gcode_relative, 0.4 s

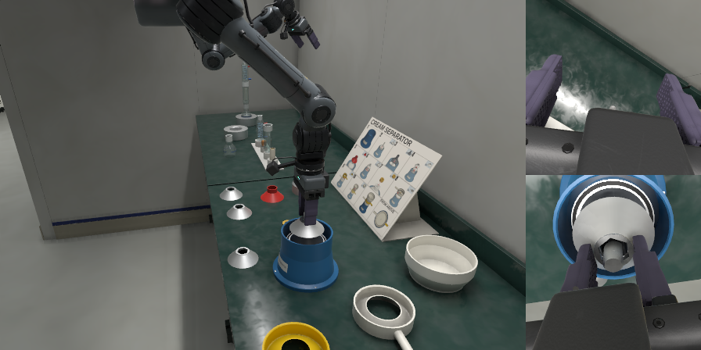R 290 -530 170, 0 0 -100, -1 -100 0, 37. L 574 334 501, 61 25 -75, 40 -92 2, 94. Base. Camera 18 -1290 642, 19 89 -41, 98 -21 -2

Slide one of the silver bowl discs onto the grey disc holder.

T1 G91 G1 X-0.5 Y-0.5 Z-5.7 A0.0 B0.0 C0.0 S34.5
